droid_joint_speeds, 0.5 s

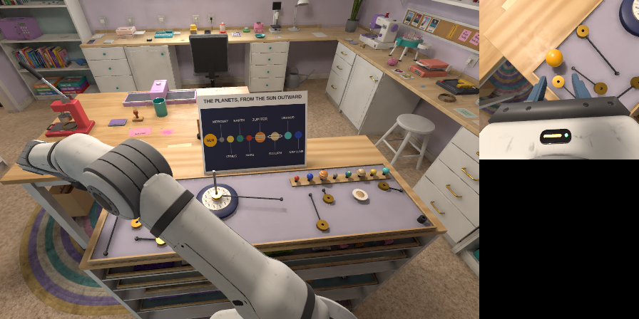R joints -55 52 61 -31 74 -73, 544 489 102, 37 -34 -87, -67 -75 1, 50. Torso joints 521. Base. Camera 6 140 658, 73 -8 -67, -11 -99 0

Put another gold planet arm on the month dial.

[-0.01, 0.09, 0.04, -0.06, -0.18, -0.03, 0.55, 0.000, 0.000, 0.000, 0.000]
